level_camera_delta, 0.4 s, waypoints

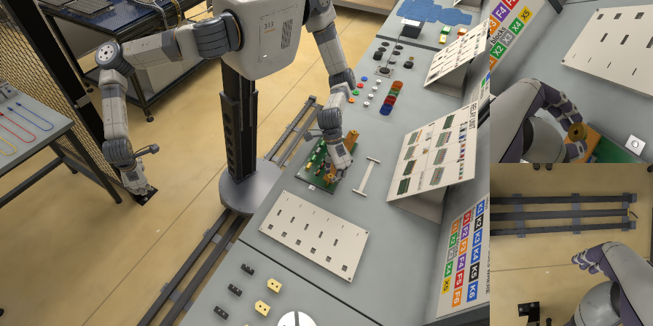R -401 809 605, -21 71 67, 21 71 -68, 96, tips 15 -12 123, 21 106 124, 4 106 125, -13 107 122, -28 104 102. L 315 821 602, -2 100 -1, -46 0 89, 18, tips 15 -29 124, 24 -63 125, 6 -61 125, -10 -43 56, -22 -42 51. Base. Camera 910, -1 78 63, 100 2 0

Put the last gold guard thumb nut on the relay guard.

R500500500t500500500 L500500501500519500486t501487497i499506498m500506498r500500500l501501501 B500500500
